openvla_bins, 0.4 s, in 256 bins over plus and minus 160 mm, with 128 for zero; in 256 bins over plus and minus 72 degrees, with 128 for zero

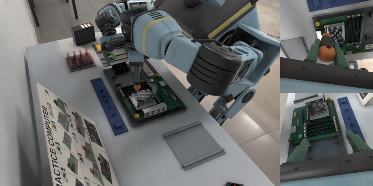R -95 -150 1077, 34 92 -19, -92 28 -29, 90. L -11 -66 855, 2 74 67, -2 -67 74, 31. Base. Camera 732, -2 -75 -66

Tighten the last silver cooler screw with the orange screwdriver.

128 128 128 128 128 128 209 128 131 131 128 128 128 0 128 128 128
